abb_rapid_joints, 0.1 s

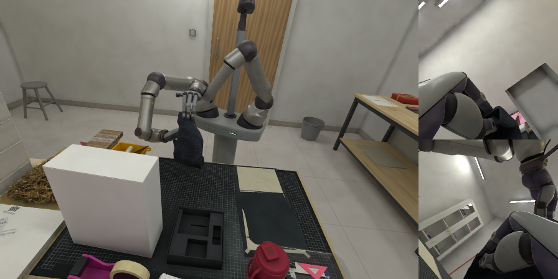R joints 9 64 82 82 89 -166, 511 -5 116, 25 90 -35, -23 41 88, 0, tips 16 44 138, 23 57 139, 5 59 139, -12 52 133. L joints -42 45 122 -119 89 150, 563 -23 285, 74 26 -62, -58 -22 -78, 0, tips 16 -39 137, 23 -55 138, 6 -55 138, -12 -52 134. Camera 1281 368 654, -81 -31 -50, -40 91 7
T_ROB_R: MoveAbsJ [9.1,63.8,81.7,82.0,88.6,-165.7], vmax, fine, tool0;
T_ROB_R: g_MoveTo 0.0;
T_ROB_R: Set_thumb [16.2,44.3,138.2];
T_ROB_R: Set_index [22.9,57.3,138.8];
T_ROB_R: Set_middle [5.5,58.6,139.0];
T_ROB_R: Set_ring [-11.9,52.0,133.1];
T_ROB_L: MoveAbsJ [-42.0,44.6,121.9,-119.1,88.8,149.7], vmax, fine, tool0;
T_ROB_L: g_MoveTo 0.0;
T_ROB_L: Set_thumb [15.9,-39.0,137.3];
T_ROB_L: Set_index [22.7,-55.2,138.1];
T_ROB_L: Set_middle [5.5,-55.1,138.5];
T_ROB_L: Set_ring [-11.9,-52.2,133.5];

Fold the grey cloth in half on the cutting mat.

T_ROB_R: Set_thumb [21.2,85.7,117.4];
T_ROB_R: Set_index [21.0,31.8,126.9];
T_ROB_R: Set_middle [5.5,46.2,132.2];
T_ROB_R: Set_ring [-12.2,52.7,133.5];
T_ROB_L: MoveAbsJ [-42.1,44.2,121.2,-119.0,88.3,148.7], vmax, fine, tool0;
T_ROB_L: Set_thumb [21.4,-77.5,118.8];
T_ROB_L: Set_index [20.8,-31.4,126.5];
T_ROB_L: Set_middle [5.5,-42.6,131.6];
T_ROB_L: Set_ring [-12.3,-52.1,133.6];
